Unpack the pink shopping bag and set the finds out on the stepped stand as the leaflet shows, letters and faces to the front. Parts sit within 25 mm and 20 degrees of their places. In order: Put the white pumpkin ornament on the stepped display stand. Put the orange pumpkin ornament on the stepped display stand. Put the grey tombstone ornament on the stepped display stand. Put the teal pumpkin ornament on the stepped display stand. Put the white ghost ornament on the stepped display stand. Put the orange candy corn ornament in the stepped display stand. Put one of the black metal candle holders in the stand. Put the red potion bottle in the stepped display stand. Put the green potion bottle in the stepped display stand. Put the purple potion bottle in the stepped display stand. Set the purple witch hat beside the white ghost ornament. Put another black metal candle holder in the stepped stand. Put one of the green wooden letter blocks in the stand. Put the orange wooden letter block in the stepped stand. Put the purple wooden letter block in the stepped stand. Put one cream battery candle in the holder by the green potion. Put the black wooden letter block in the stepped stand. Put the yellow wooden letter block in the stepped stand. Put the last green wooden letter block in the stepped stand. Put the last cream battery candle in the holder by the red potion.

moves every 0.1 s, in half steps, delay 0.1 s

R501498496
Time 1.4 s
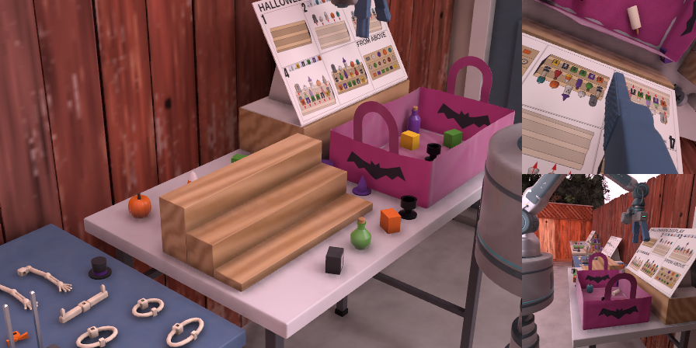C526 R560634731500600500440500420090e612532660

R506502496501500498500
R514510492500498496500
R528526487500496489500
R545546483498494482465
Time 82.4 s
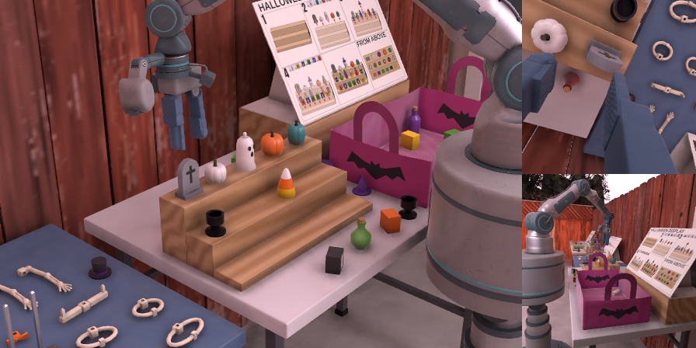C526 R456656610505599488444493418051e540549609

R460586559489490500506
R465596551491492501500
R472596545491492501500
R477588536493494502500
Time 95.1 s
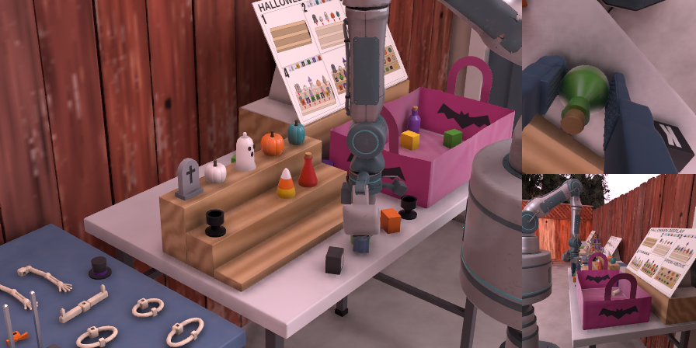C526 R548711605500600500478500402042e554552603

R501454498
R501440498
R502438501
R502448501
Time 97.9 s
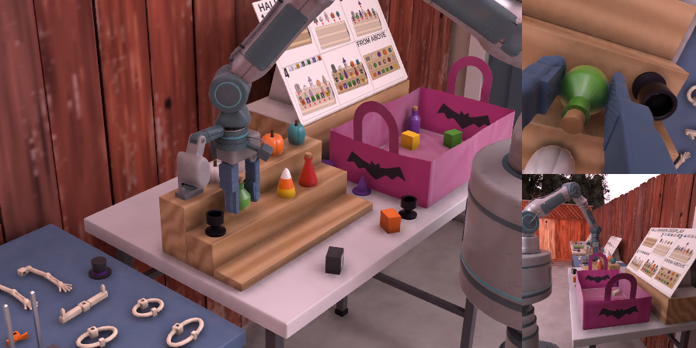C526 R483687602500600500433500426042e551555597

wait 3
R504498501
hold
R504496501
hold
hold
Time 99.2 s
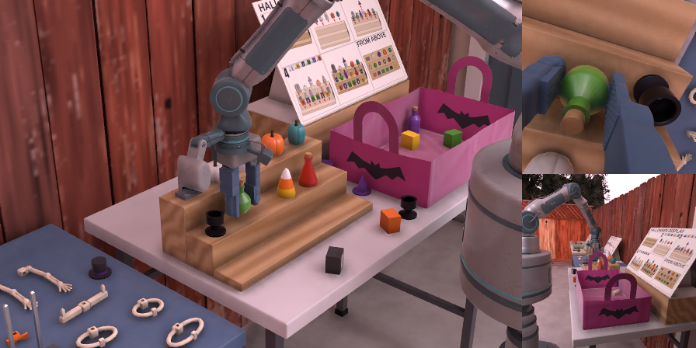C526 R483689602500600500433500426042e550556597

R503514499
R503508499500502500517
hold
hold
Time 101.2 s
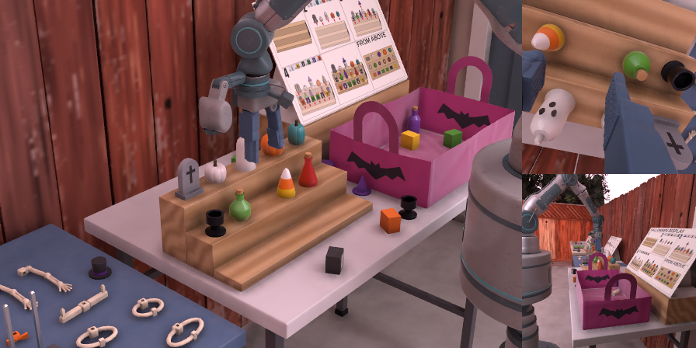C526 R495665619500600500433500426059e565539602

R587492607500500500485
R589490608
R588488609
R586490611
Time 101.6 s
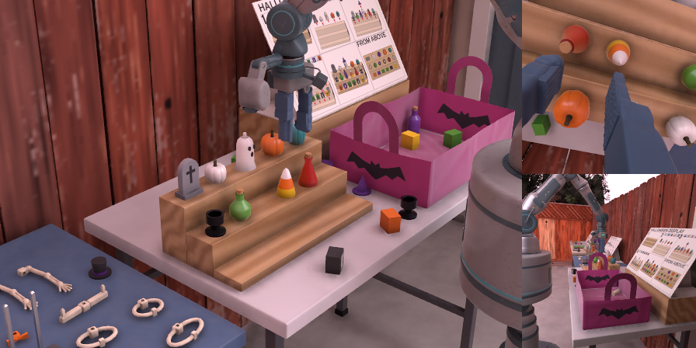C526 R513663641499600499433499426044e576533613

R585492608
R584494605
R584494605
R584498610
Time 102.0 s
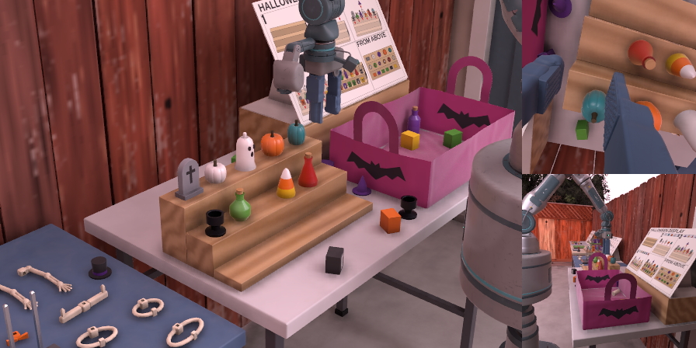C526 R530662663499600499433499426044e585530623

R585500612
R585504612
R584506610
R584508610
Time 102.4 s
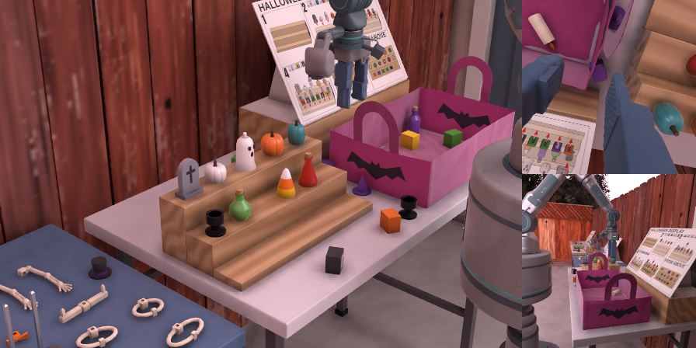C526 R548662686499600499433499426044e593531634

R584508610
R585510608
R584512605
R583512607
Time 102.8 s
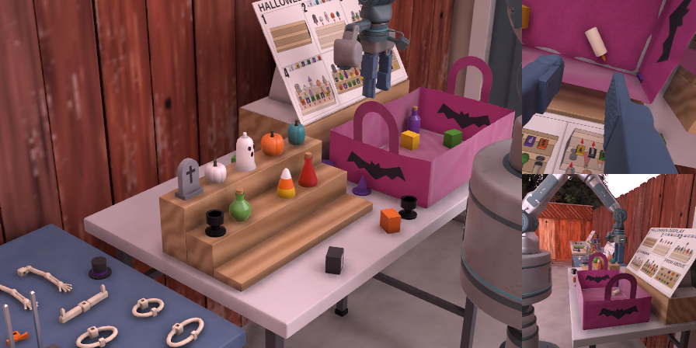C526 R565664708499600499433498426044e600535646

R584510610
R582512609
R581514607
R577516605
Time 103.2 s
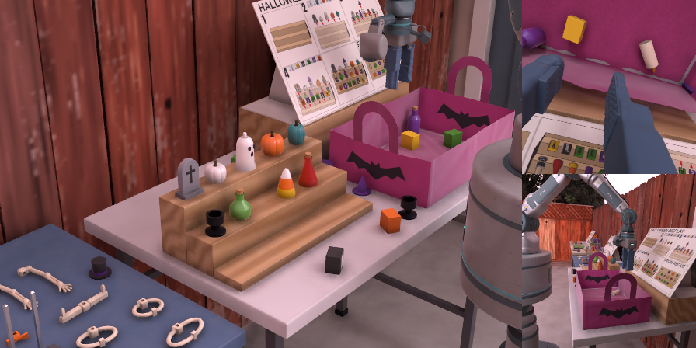C526 R582667731499600499433498426044e608543659

R574520602
R562532584
R547546561
R529556537
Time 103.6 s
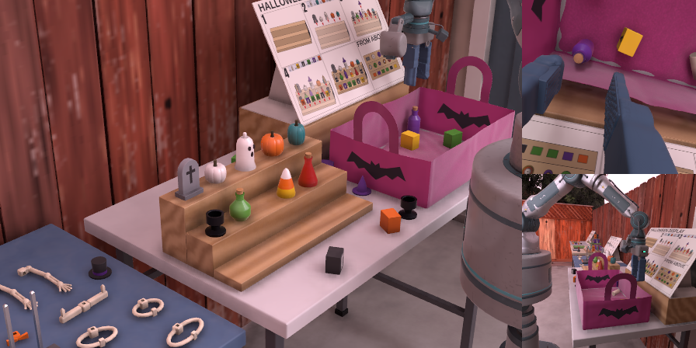C526 R597673750499600499433498426044e615555671

R516560519
R506552507503498499500
R501536503
R498518499
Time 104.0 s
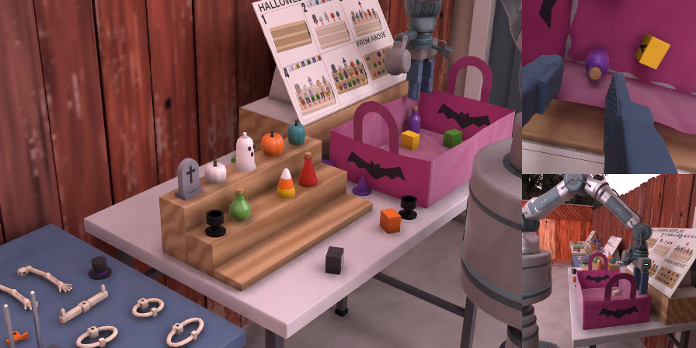C526 R600685755500600499433499426044e616565677

R499508497
hold
hold
hold
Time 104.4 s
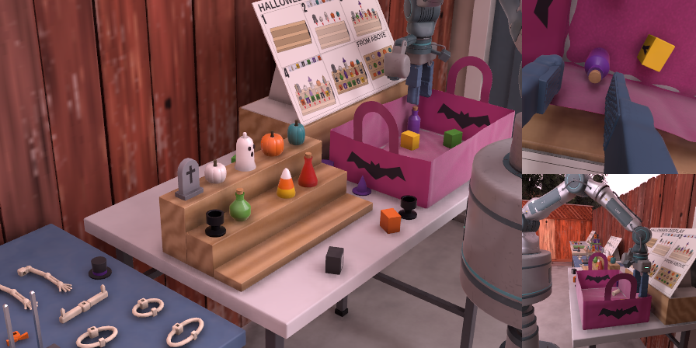C526 R600687755500600500433500425044e616567678

hold
hold
R498496495
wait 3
R500504496
R498510495
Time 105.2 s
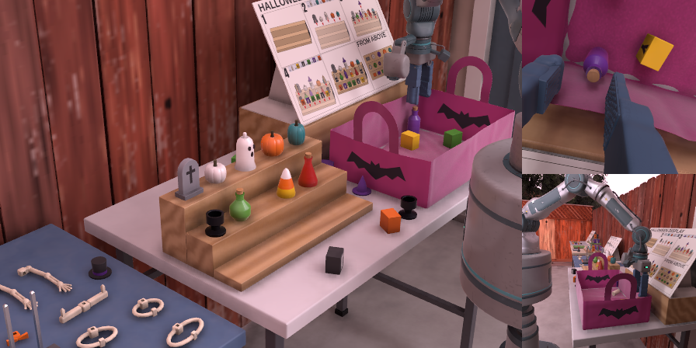C526 R599687754500600500433500425044e615566678

R496520494
R495528496
R497542497
R499550497
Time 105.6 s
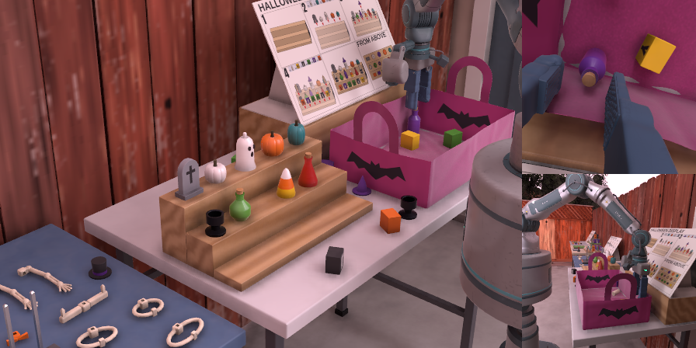C526 R598691754500600500433500426044e615569679

R500552496
R499546497
R503534499
R507524503
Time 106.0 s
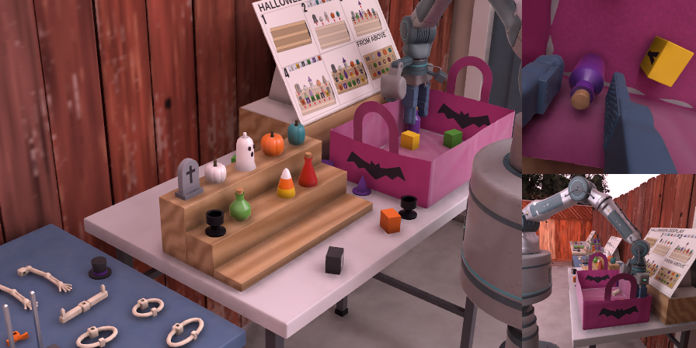C526 R598702754500600500433500426044e614576682

hold
R503502499
hold
R499496497500500500476
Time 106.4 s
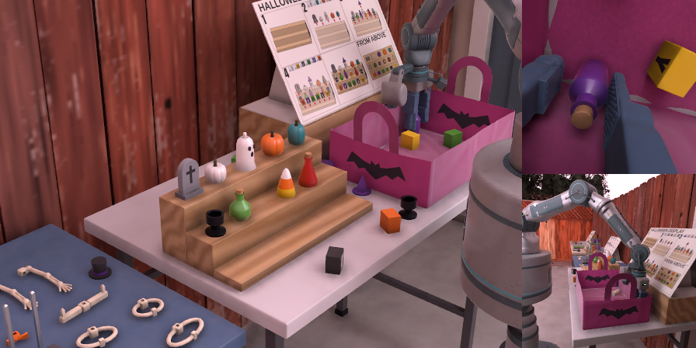C526 R599706754500600500433500426044e614579683

hold
hold
hold
hold
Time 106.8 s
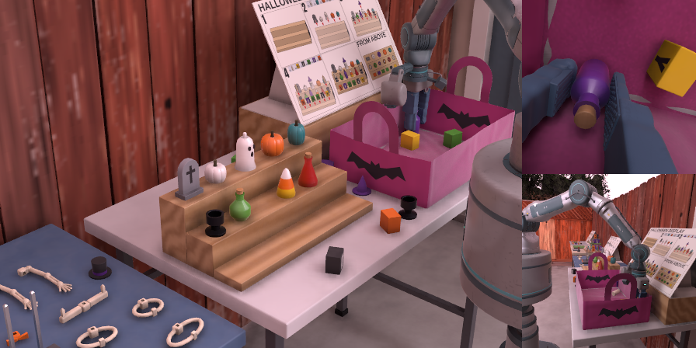C526 R599705754500600500433499426032e614579683

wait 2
R501486498
R501472498
R501452496
R502438494
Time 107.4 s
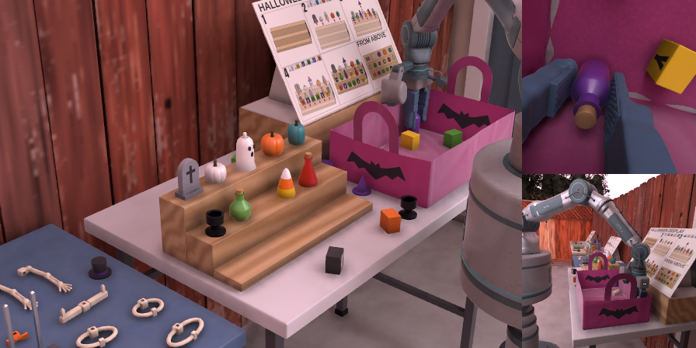C526 R599703755500600500433500426032e614577683

R501426496
R499426497
R499438497
R501454498
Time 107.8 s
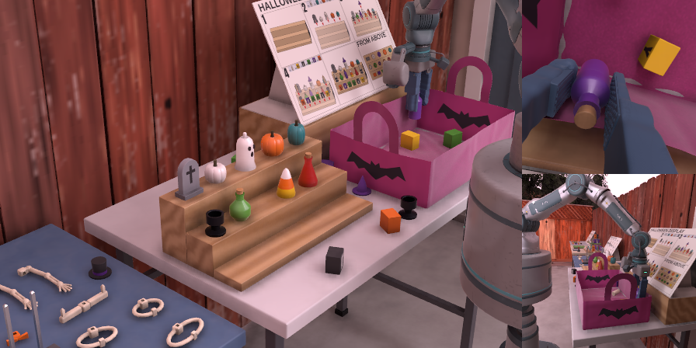C526 R599690754499600500433500426032e615568679

R501474498
hold
hold
R501496498
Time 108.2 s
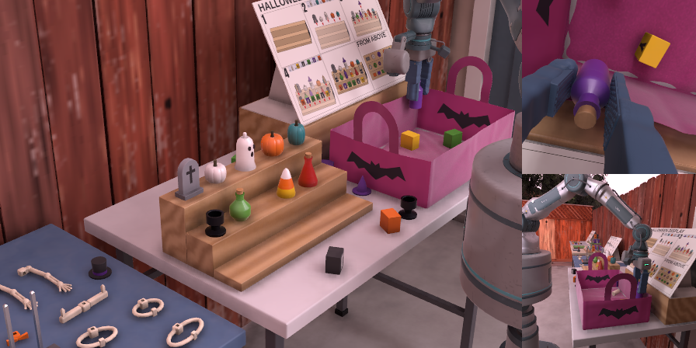C526 R599684754500600500433499426032e615565677

R501494498
R501482496
R501468496
R500442496
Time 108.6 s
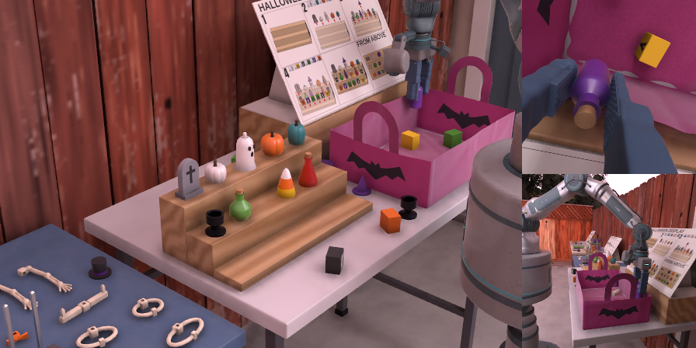C526 R599683755500600500433500426032e616565677

R497422490
R486412475
R474416458
R454434435
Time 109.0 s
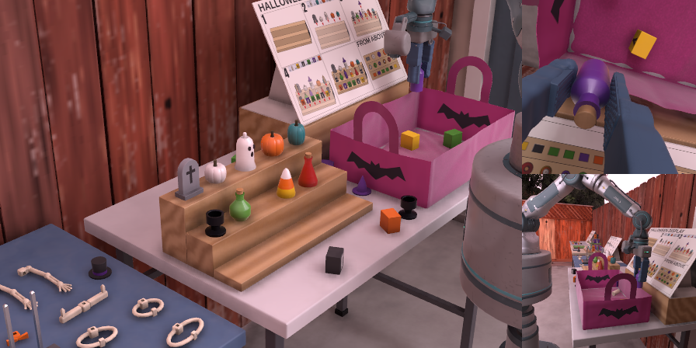C526 R598669753499600500433500426032e616556672

R440454417
R427476401
R419486393
R419492389
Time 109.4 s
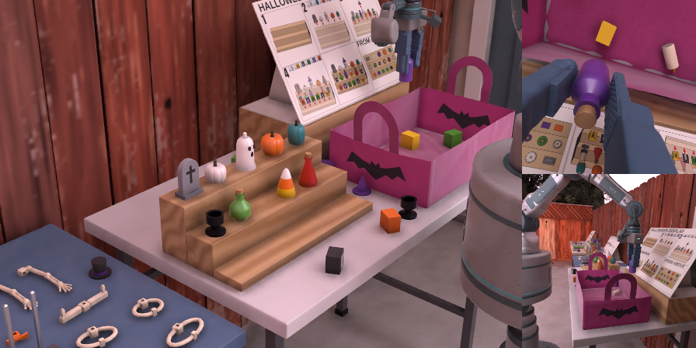C526 R586660737500600501433500426032e611543660

R421490390
R419490387
R418490386
R418490386
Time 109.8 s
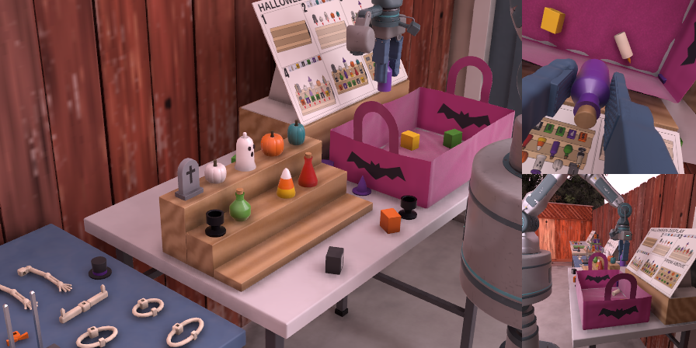C526 R569658714500600501433500426032e604535647

R419492389
R417496388
R415502388
R416506386
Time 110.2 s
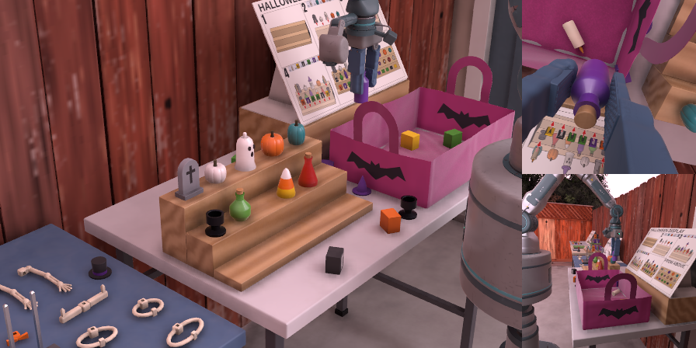C526 R552657692500600501433501426032e597530635

R417508388
R418510391
R419512393
R416516395
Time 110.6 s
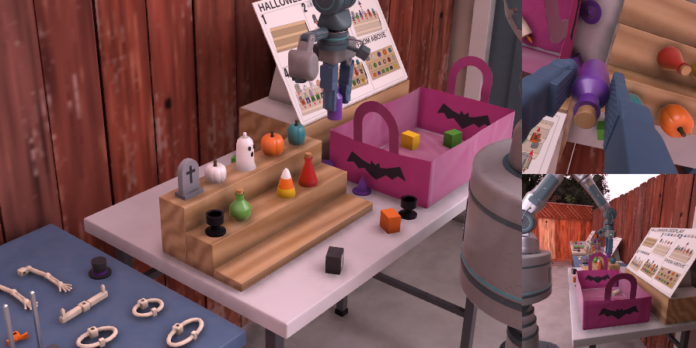C526 R534659669500600501433501426032e589530625

R415518394
R415520392
R416518395499500502500
R422522397
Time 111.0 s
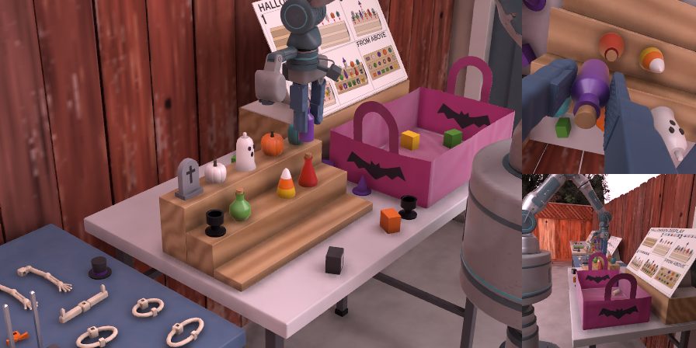C526 R517663647500600501433501426032e578532617

R424528402
R435538413
R446544423
R459550441
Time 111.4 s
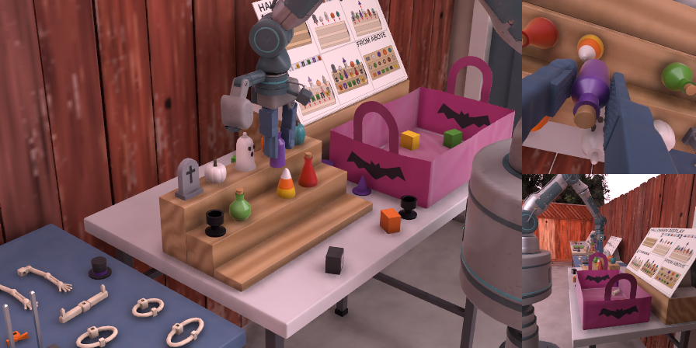C526 R501669627501600501433501426032e567539608

R468550460
R482548476
R491542486
R498532493
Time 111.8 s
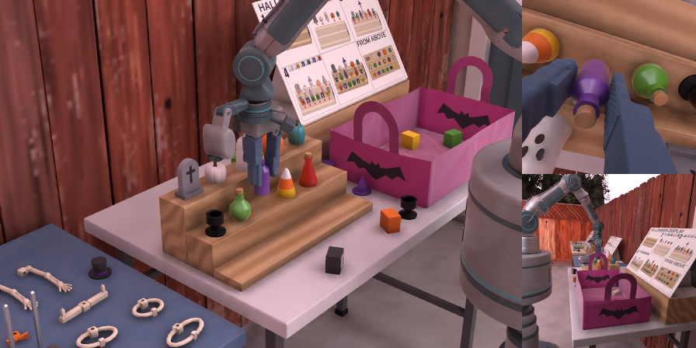C526 R494680617500600500433500426032e559546604

R501520498
R502510501
R504506501
R504508501
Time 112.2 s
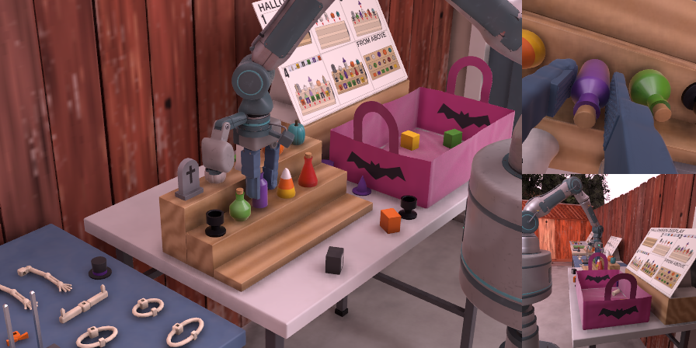C526 R493686616500600500433500426032e556550604

R504510501500500500515
R504508501500500500514
hold
hold
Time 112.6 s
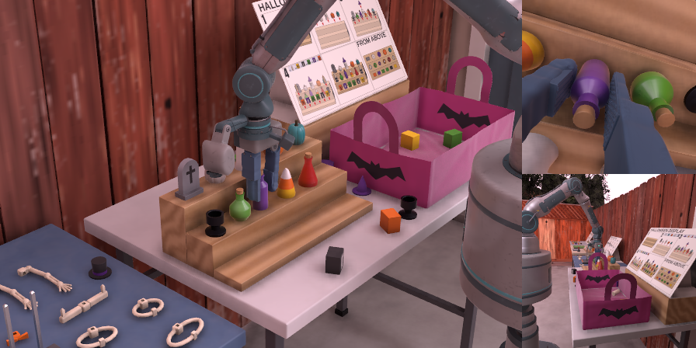C526 R494687616500600500433500426038e555551605

hold
R503494499
hold
hold
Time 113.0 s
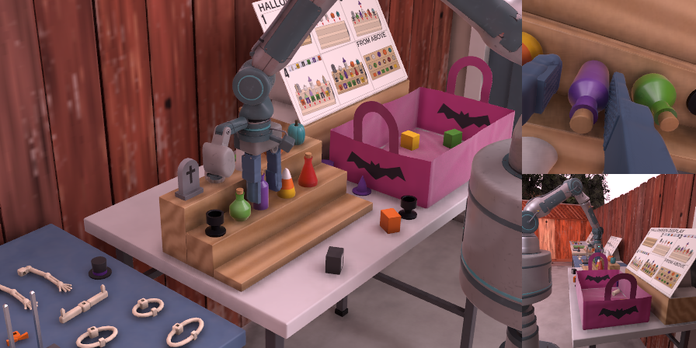C526 R494688616500600500433500426046e555551605

hold
hold
hold
R505498504
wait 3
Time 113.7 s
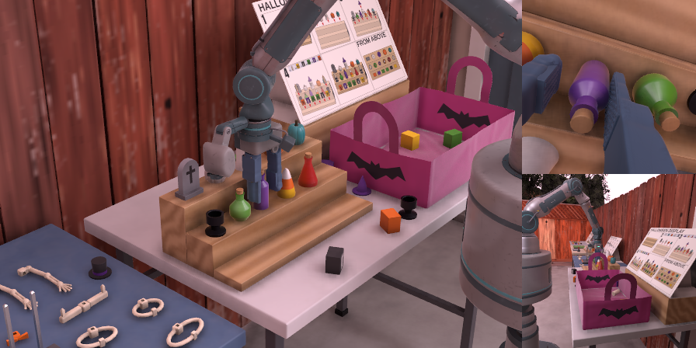C526 R494688617500600500433500426046e555551605

R501486498
R499468497
R500438496
R501414496
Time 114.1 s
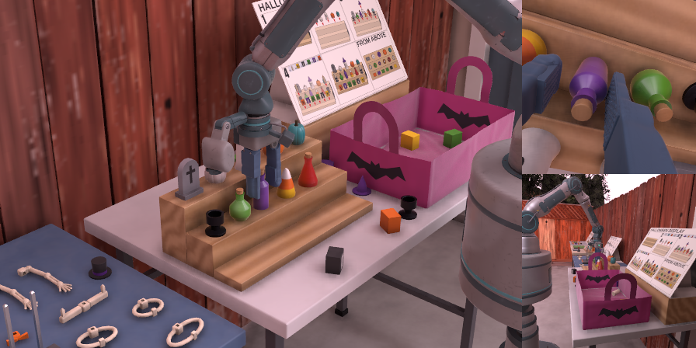C526 R493684616500600500433500426046e556549604

R504392501500498500500
R510386508503492499500
R524398520506480496500
R543424534509466493500
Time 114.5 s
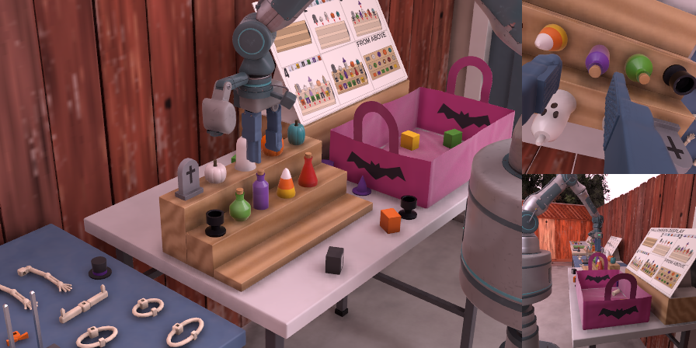C526 R495662617500600501436501423046e566539602

R561454552513450490500
R578478565517436485482
R590494572517428479500
R594502573515424473500
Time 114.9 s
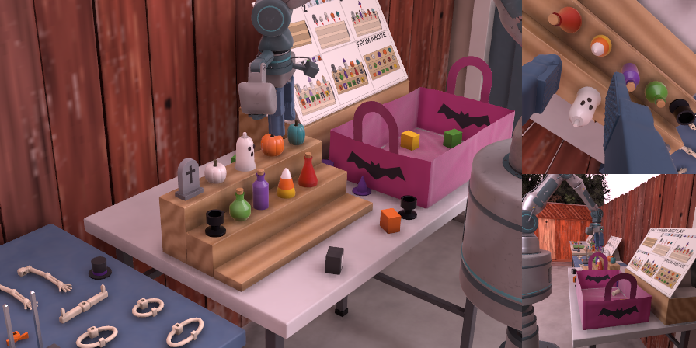C526 R508654628505599512471513405045e576531603

R596506574510422468500
R594508573508424462500
R592508572505426459500
R589506573501428458500
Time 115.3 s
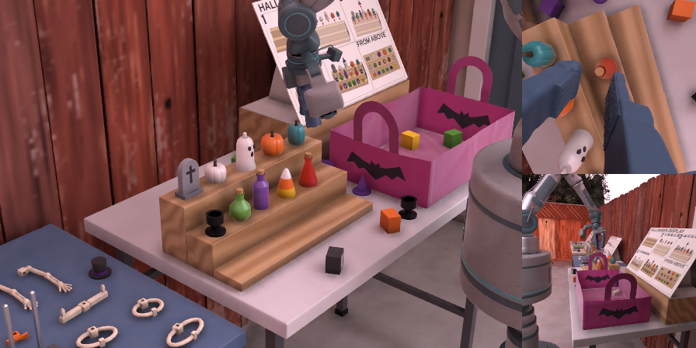C526 R527656643517595525528519406028e581528606

R590506572497432454500
R588510571491436451500
R577528562489444457500
R562548550488456463500
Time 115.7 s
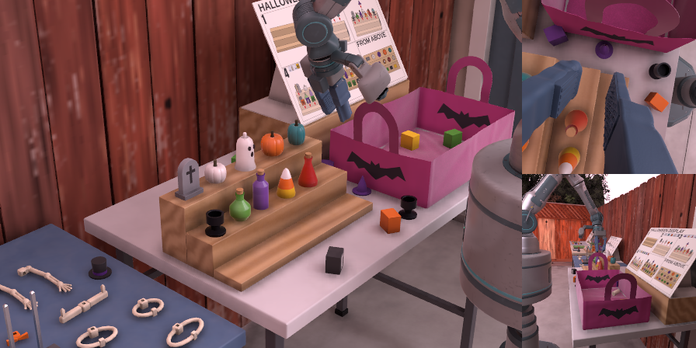C526 R544658657533589532572499431028e582529611

R543572534493472474500
R525590518496484483500
R512590507498492493500
R506574502
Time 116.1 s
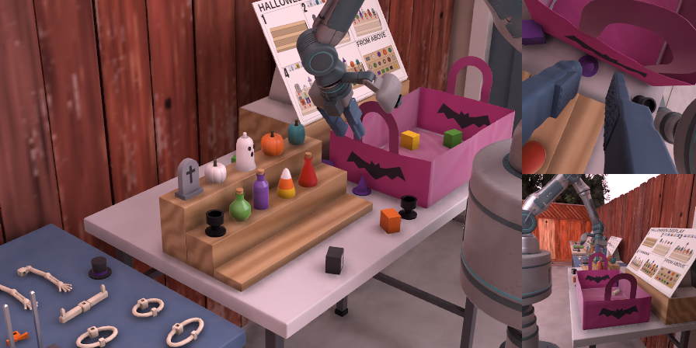C526 R552674664541585534582482446028e573537619

R502546501
R503524499
R507520503
R516526508
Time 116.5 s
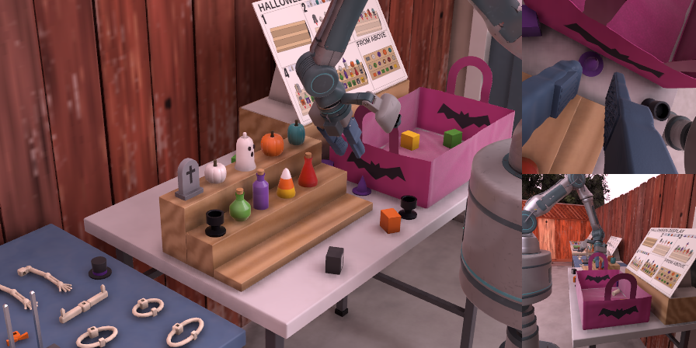C526 R552683664541585534582482446028e567544622

R522536515
R523540518
R519534516
R515524512
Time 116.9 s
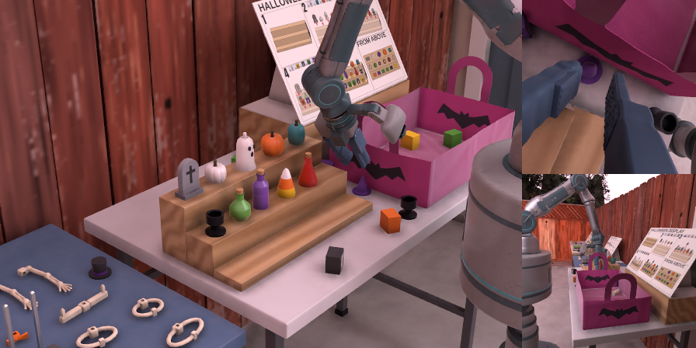C526 R556691667541585534582482446028e564549626

R507512505
hold
hold
R503496499
R504498500
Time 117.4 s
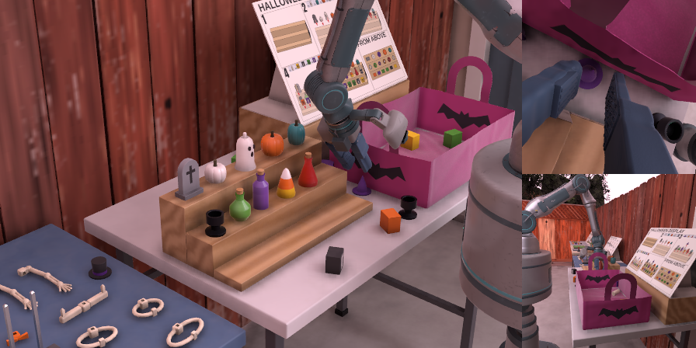C526 R557694668541585534582482446028e563551628

R505508504
R507520509
R509530514
R511536517
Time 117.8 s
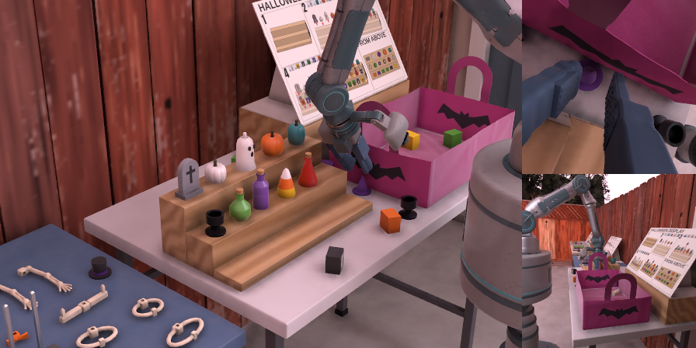C526 R558696669541585534582482446028e563553629

R512536518
R511532517
R507524516
R502518511
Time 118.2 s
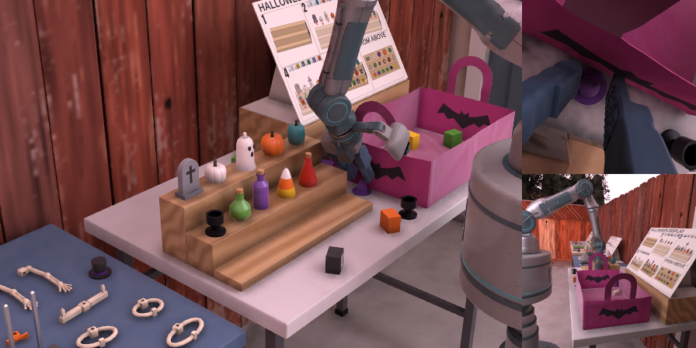C526 R560703673541585534582482446028e560559634

hold
R500502500
hold
R500498500500500500479
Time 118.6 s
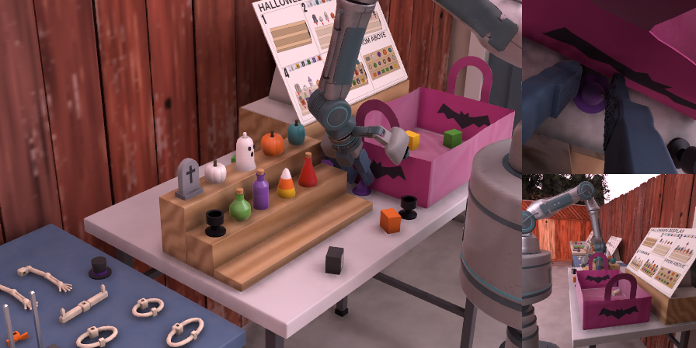C526 R560706674541585534582482446028e560561636

hold
hold
hold
hold
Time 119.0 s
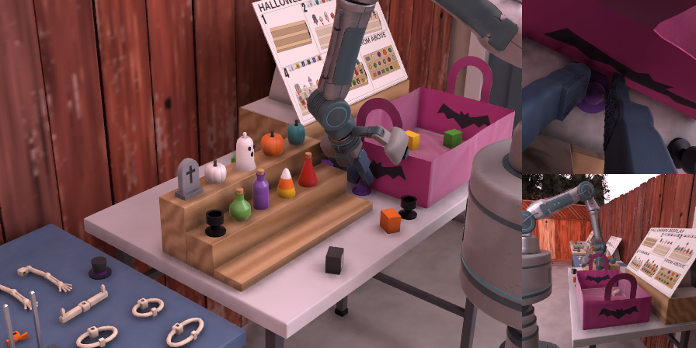C526 R560706675541585534582482446012e560561636

R503498499
R503494499
R501488496
R500478489
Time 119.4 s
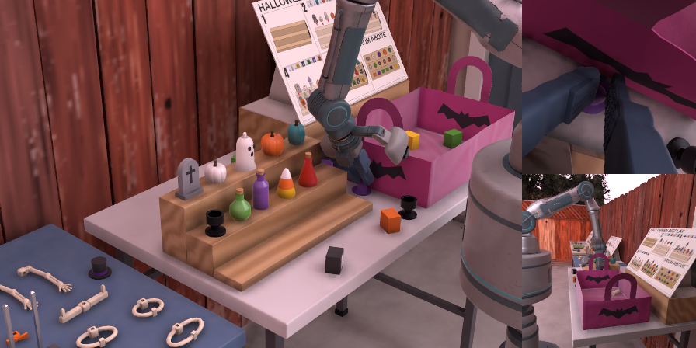C526 R560706674541585534582482446011e560561636

R497470475
R492460465
R491452458
R490448464
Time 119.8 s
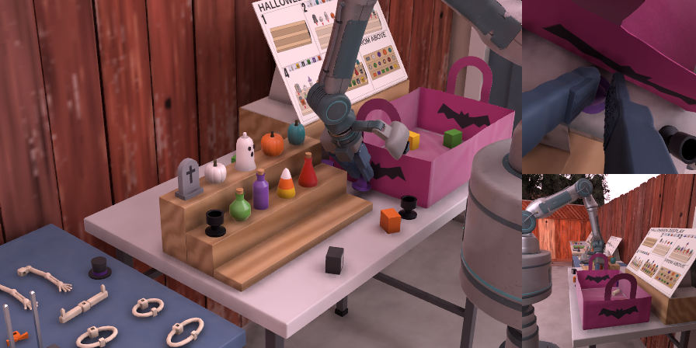C526 R559700670541585534582482446011e561556631

R496454477
R500460489
R501464496
R503470499
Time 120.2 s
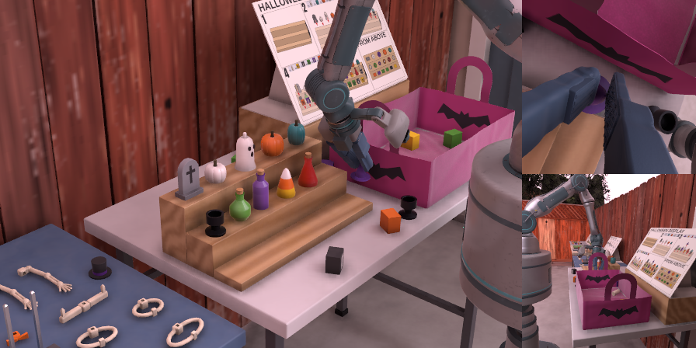C526 R557691665540585534582482446011e564548625

hold
hold
R502498501
hold
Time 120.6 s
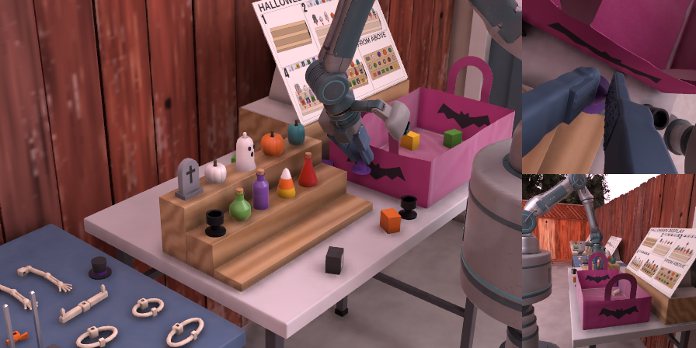C526 R557687665541585534582482446011e566546624

R503490499
R503478499
R500456500
R499432502
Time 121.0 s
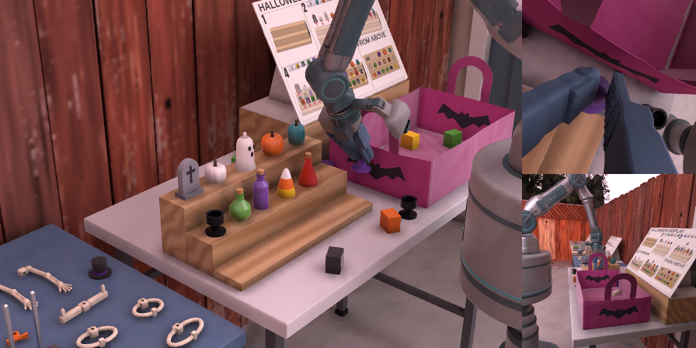C526 R557685665541585534582482446011e567545624

R500404500
R503382499
R494380493499504502500
R480392490499510504500
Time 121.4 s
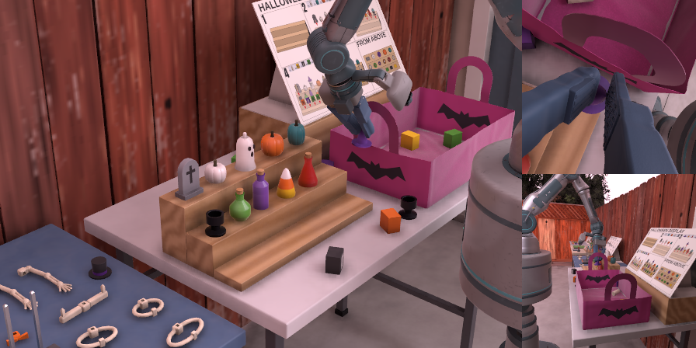C526 R557667665540585534583483446011e578533618

R455416484497520507500
R428444474495530513500
R405470463493540517500
R389490455492550516500
